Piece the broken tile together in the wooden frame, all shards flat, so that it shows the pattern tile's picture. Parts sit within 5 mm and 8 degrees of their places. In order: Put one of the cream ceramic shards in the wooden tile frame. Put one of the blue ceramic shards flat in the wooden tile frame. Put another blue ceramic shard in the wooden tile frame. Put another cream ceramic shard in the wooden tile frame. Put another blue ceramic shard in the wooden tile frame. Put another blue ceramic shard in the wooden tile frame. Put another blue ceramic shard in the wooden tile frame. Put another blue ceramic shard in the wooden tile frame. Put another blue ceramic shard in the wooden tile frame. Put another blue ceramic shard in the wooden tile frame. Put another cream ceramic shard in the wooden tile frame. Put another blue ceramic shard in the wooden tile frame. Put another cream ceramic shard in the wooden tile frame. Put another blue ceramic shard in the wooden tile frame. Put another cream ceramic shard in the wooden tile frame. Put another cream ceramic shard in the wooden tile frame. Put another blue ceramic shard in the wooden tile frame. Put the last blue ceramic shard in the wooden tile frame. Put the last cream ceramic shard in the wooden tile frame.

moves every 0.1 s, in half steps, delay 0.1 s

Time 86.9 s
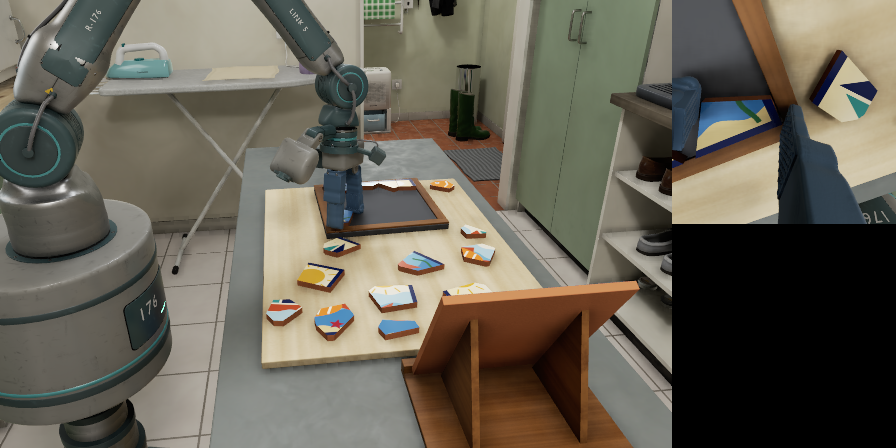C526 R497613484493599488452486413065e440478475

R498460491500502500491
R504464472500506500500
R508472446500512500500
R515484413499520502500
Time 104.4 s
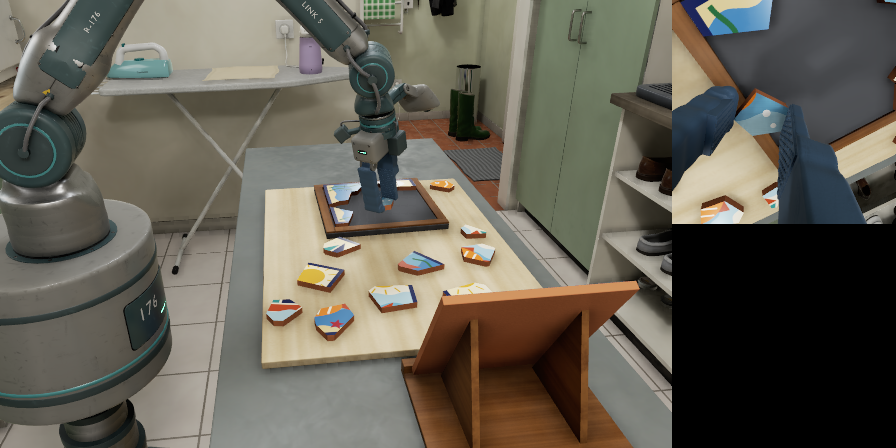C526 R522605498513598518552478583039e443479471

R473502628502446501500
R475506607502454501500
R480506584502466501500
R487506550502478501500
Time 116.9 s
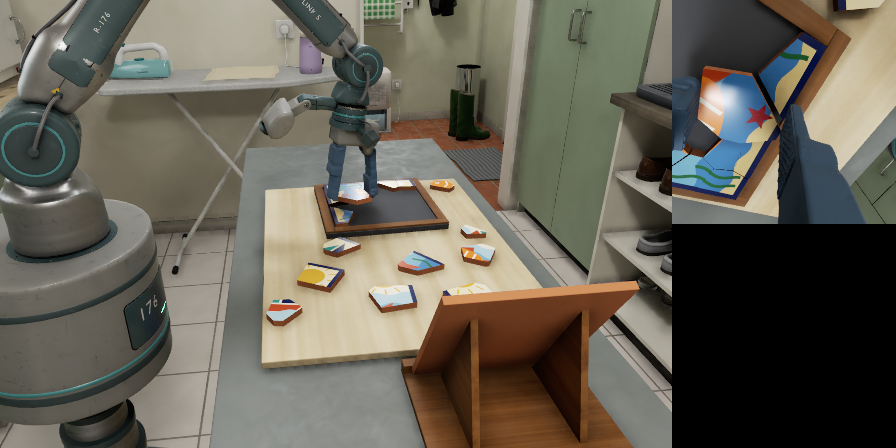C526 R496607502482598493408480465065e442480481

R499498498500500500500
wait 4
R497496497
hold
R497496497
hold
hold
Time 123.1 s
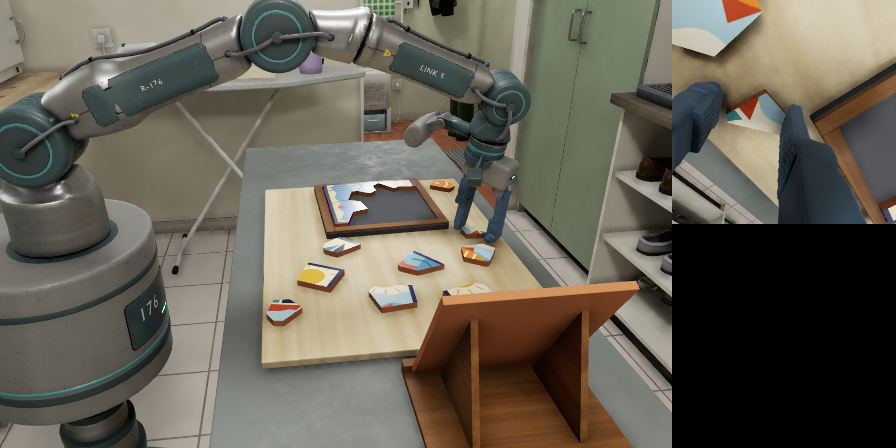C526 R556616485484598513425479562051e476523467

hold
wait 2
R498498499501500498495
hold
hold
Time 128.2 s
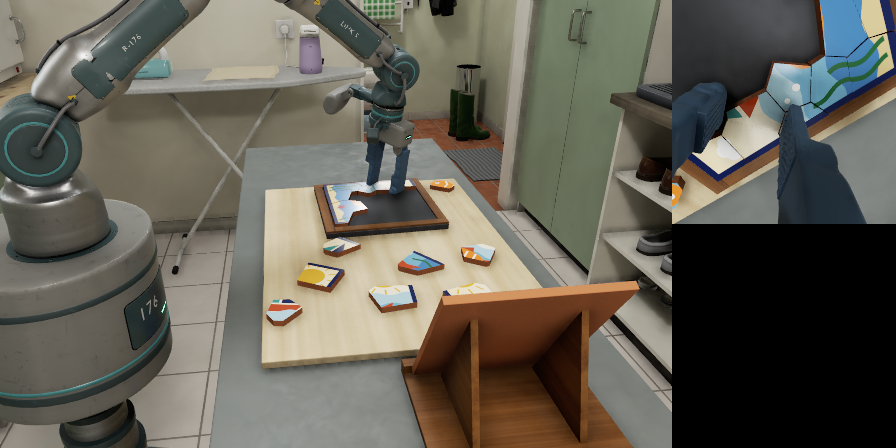C526 R518612532485598513425480563048e455496491

R501466496500496500503
R512468487499480502500
R526474474499460502500
R545486459500436500497
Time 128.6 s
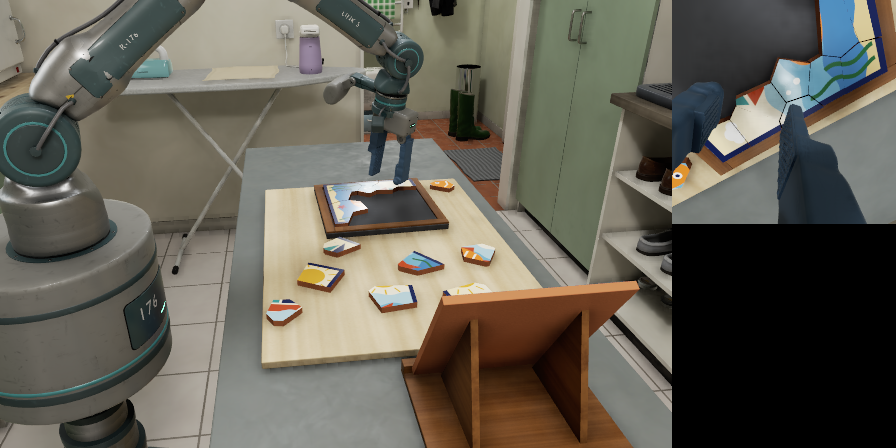C526 R520606531483598512420480556051e454495490

R558494450500416500500
R566498444498406499500
R569500443498404501500
R569498441498404499500
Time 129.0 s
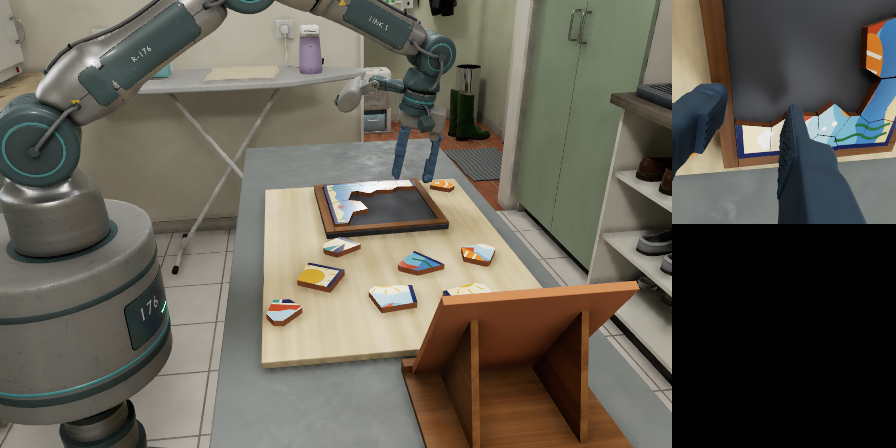C526 R532605521479598501402479503047e462504489

R570498439498406499500
R569498443496406499500
R568502447496410499500
R557508454496422499500
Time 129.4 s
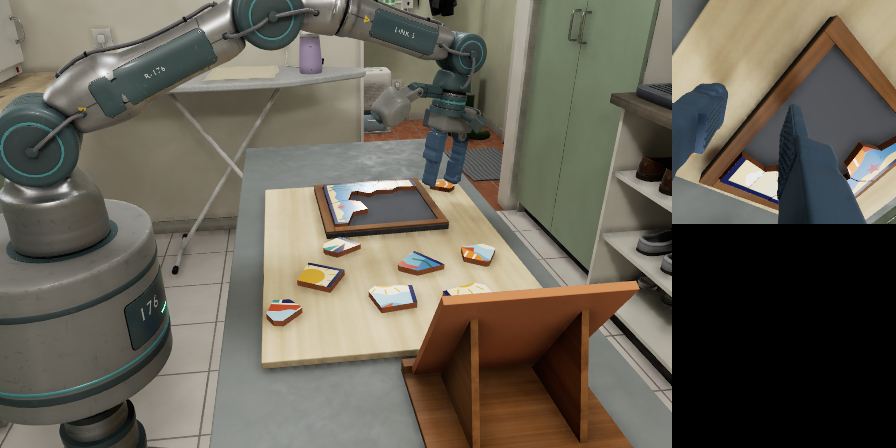C526 R545605511481598489417478448047e470518488

R545510461499440498500
R528508477499462498500
R514504487499480498500
hold
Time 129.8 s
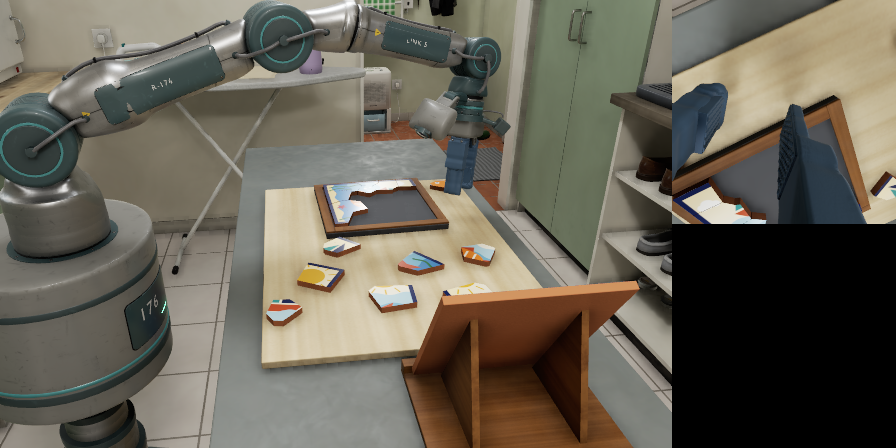C526 R555607504487598482447478418047e474527487

hold
hold
hold
hold
B499504500
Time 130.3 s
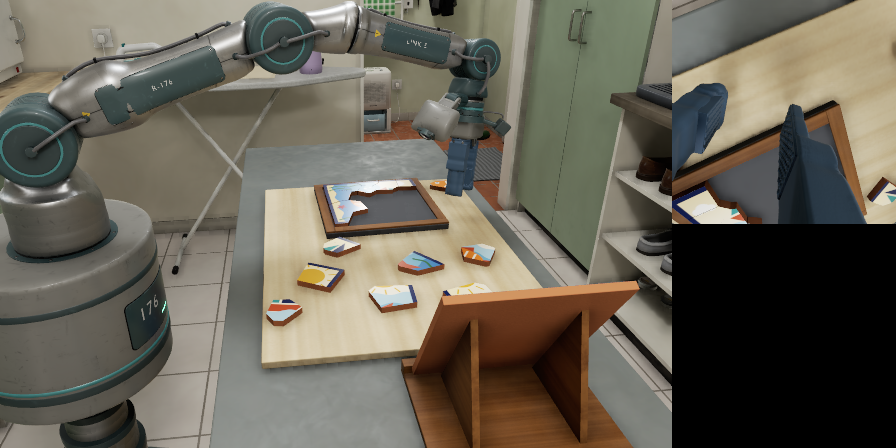C526 R556607504489597481450478416047e474527488

B497515500
B493531500
B490545500
B488553500
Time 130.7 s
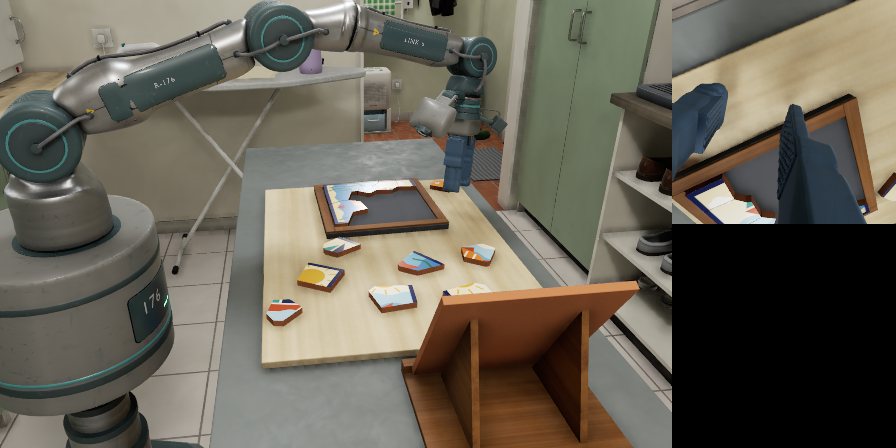C526 R556607509489598481450478416047e473527493

B488554500
B489548500
B492535500
B496518500
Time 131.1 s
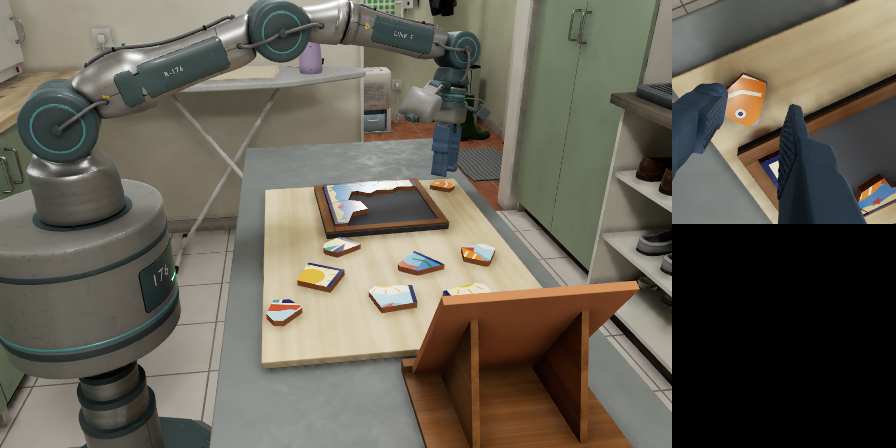C526 R553608533489597481450477417047e471527515

hold
hold
hold
hold
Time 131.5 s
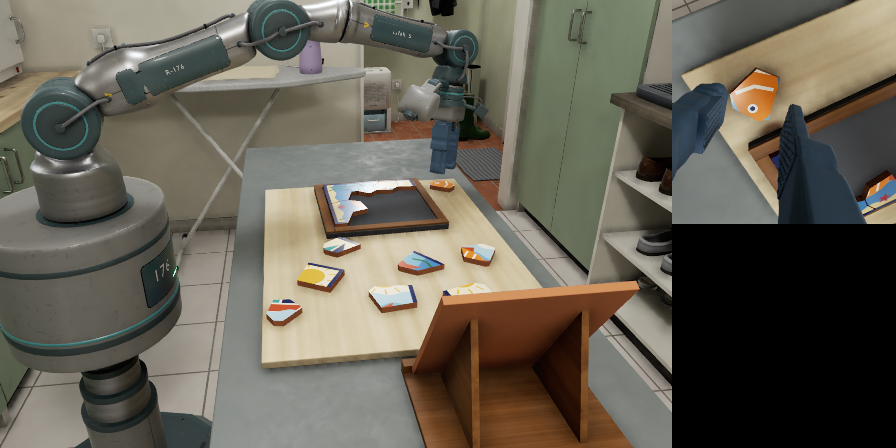C526 R553607535489598481450478416047e471527519

hold
hold
hold
R497512497
R497528497
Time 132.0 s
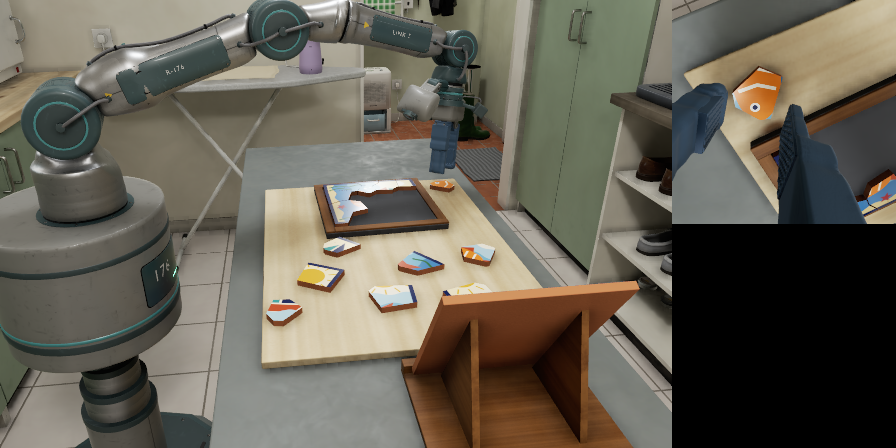C526 R553607535489598481450478416047e471527519

R497538497
R498532499
R496522499
R496512499
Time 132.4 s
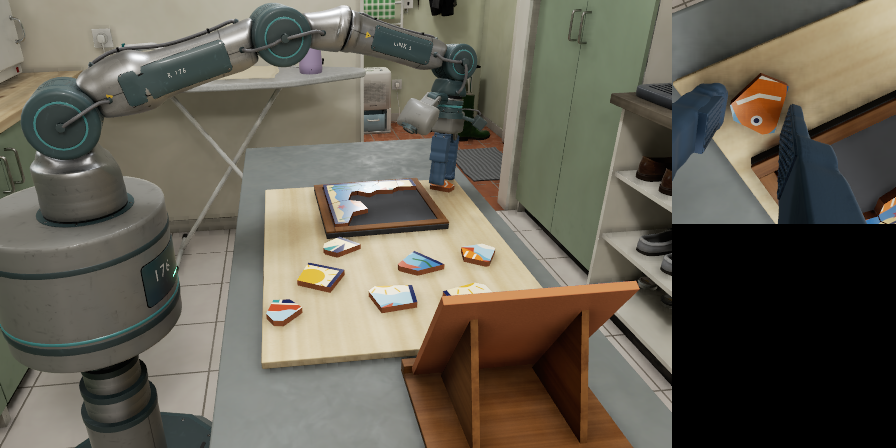C526 R553615535488597481450478417047e471530519

R496502499
R498498499
hold
hold
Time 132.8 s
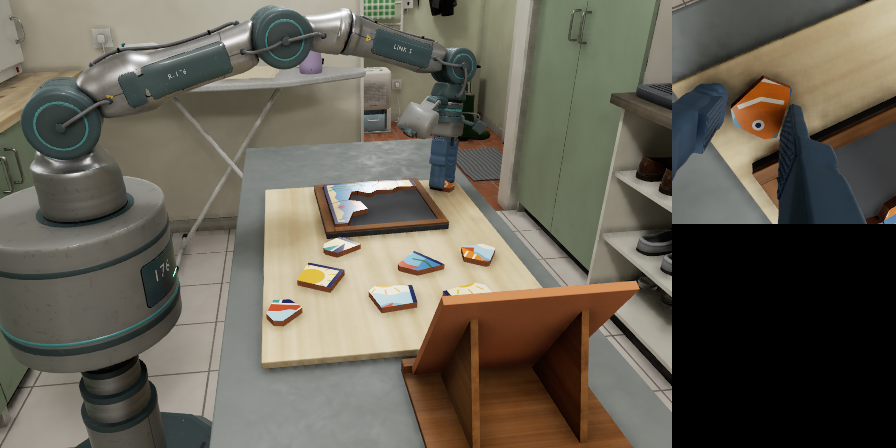C526 R553616535489597481450478416047e472531519

hold
R496498499501500498489
hold
hold
hold
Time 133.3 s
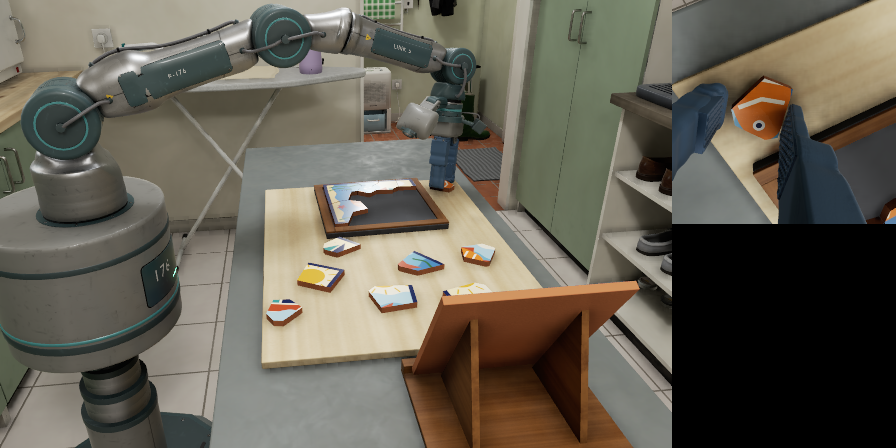C526 R553616535489598481450478416042e472530519

hold
hold
R497496497500500500494
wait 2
R496486499
R496474499
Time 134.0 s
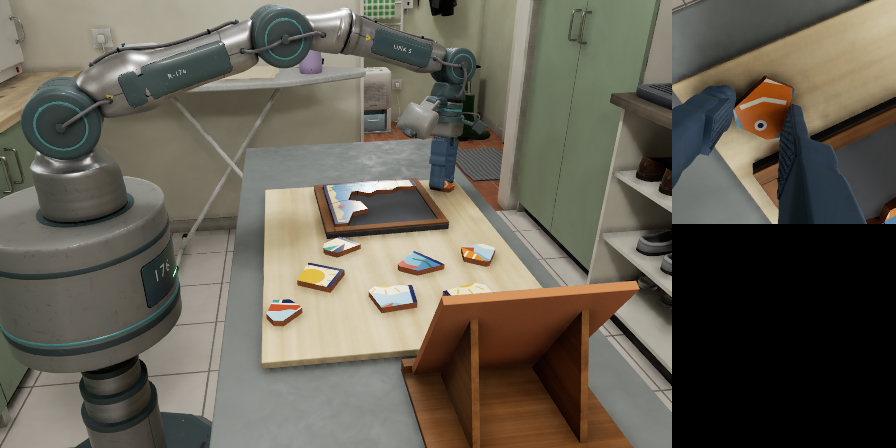C526 R553616535489598481450478416041e472531519

R496456499
R491450495500504500500
R472452490502516501500
R447464480502534501500
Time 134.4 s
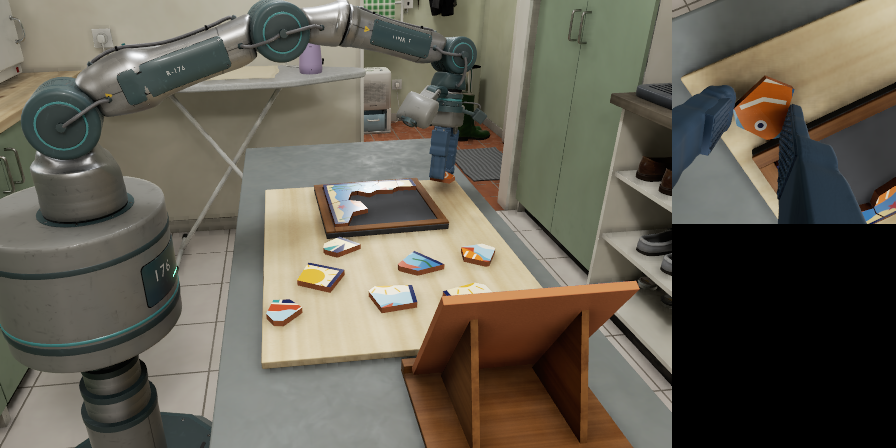C526 R553609535489598481449478417041e471527519

R419478472502554501500
R397490466501570502500
R387496460501580502500
R382496461501582502500
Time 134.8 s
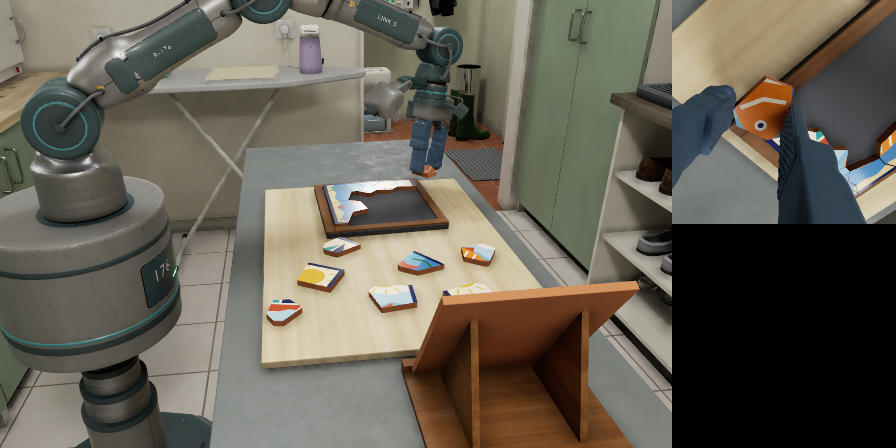C526 R539605531484598486424479439041e463508514

R384498462501582502500
R390500464501578502500
R407506469501566502500
R426508474501552502500
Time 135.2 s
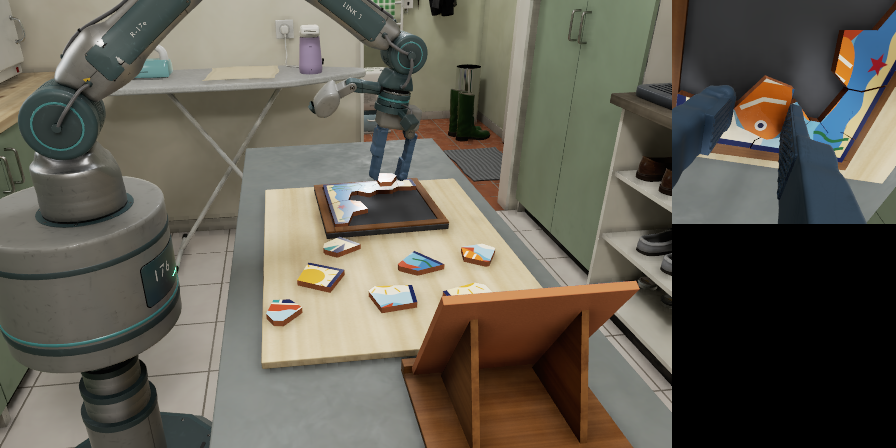C526 R516605523480598498403479490041e451490506

R454508485501532502500
R476504491501516502500
R491500495499506502500
hold
